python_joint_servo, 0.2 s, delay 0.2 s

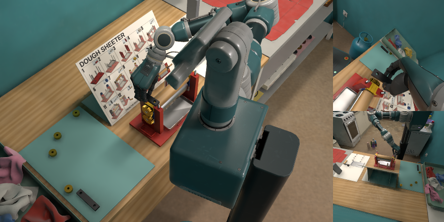R joints 77 92 -96 124 111 -48 -62, 359 -254 233, 9 -1 -100, 20 98 1, 17, tips 15 28 124, 23 61 125, 6 60 126, -10 43 56, -22 41 51. Torso joints 843. Base. Camera -39 460 1220, 25 -55 -80, -91 -41 0
arm.servo_j([1.342, 1.603, -1.670, 2.161, 1.930, -0.829, -1.090])
arm.gripper.move(0.017)
arm.move_thumb(0.015, 0.028, 0.124)
arm.move_index(0.023, 0.061, 0.125)
arm.move_middle(0.006, 0.060, 0.126)
arm.move_ring(-0.010, 0.043, 0.056)
arm.move_little(-0.022, 0.041, 0.051)
torso.move(0.843)
base.move(0.000, 0.000, 0.000)

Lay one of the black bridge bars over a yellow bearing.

arm.servo_j([1.299, 1.650, -1.701, 2.146, 1.933, -0.773, -1.149])
arm.gripper.move(0.003)
arm.move_thumb(0.016, 0.043, 0.120)
arm.move_index(0.022, 0.055, 0.123)
arm.move_middle(0.006, 0.053, 0.123)
arm.move_little(-0.021, 0.041, 0.051)
